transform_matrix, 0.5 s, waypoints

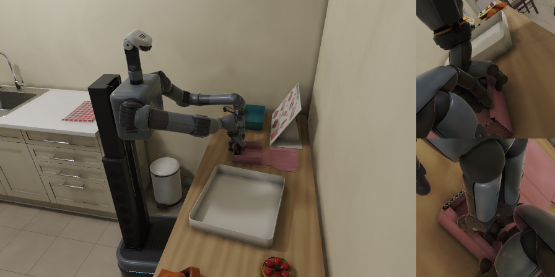R 513 151 870, -35 -2 -94, 94 6 -35, 3, tips 17 33 107, 25 59 107, 6 46 65, -14 43 56. L 523 236 917, 1 -20 -98, -10 97 -20, 42, tips 17 -17 124, 26 -75 125, 6 -76 125, -15 -76 121. Base. Camera 550 -1271 1851, -11 84 -53, 99 12 -3
right matrix: -0.058 0.936 -0.347 0.513 0.998 0.056 -0.016 0.151 0.005 -0.347 -0.938 0.870; gripper: 0.003; thumb: 0.017 0.033 0.107; index: 0.025 0.059 0.107; middle: 0.006 0.046 0.065; ring: -0.014 0.043 0.056
left matrix: -0.995 -0.096 0.012 0.523 -0.096 0.974 -0.203 0.236 0.008 -0.204 -0.979 0.917; gripper: 0.042; thumb: 0.017 -0.017 0.124; index: 0.026 -0.075 0.125; middle: 0.006 -0.076 0.125; ring: -0.015 -0.076 0.121
base: 0.000 0.000 0.000

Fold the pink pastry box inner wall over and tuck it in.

right matrix: -0.062 0.936 -0.348 0.513 0.998 0.058 -0.020 0.151 0.002 -0.348 -0.937 0.867; gripper: 0.000; thumb: 0.020 0.054 0.096; index: 0.024 0.048 0.101; middle: 0.006 0.045 0.064; ring: -0.013 0.043 0.056
left matrix: -0.995 -0.096 0.013 0.526 -0.097 0.974 -0.203 0.236 0.007 -0.203 -0.979 0.899
base: 0.000 0.000 0.001
